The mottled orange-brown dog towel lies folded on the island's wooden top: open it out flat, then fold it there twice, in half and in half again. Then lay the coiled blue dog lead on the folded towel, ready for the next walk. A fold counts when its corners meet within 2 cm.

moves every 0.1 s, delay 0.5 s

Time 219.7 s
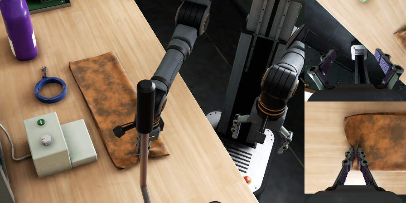C549 R503771437491599496462500592007e538703514 L577725415500600500408500538106e617697481

R501500502
R501495503
R500489504
R500484505
R499481505
R500484504
hold
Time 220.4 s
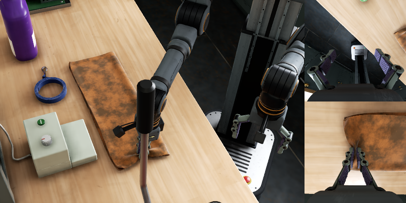C549 R503770437491599496462500592007e538703514 L577726415500600500408500538106e616697481

R501495502
hold
hold
hold
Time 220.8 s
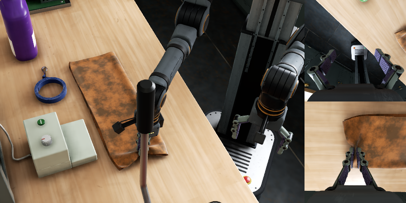C549 R502766438491599496462500592007e539705516 L577726415500600500408500538106e617697481

R497481511499500499500
R492464521498500498500
R488451531497499497500
R486447536498499496500
R484448540498499495500
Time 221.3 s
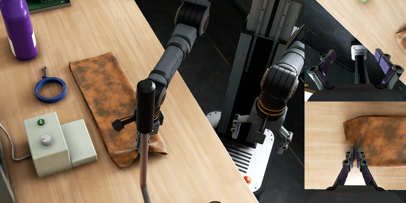C549 R502765438491599496462500592007e539705516 L577726415500600500408500538106e616697481

R482452543497499494500
R480457548497499494500
R478462552496499493500
R477468556497499493500
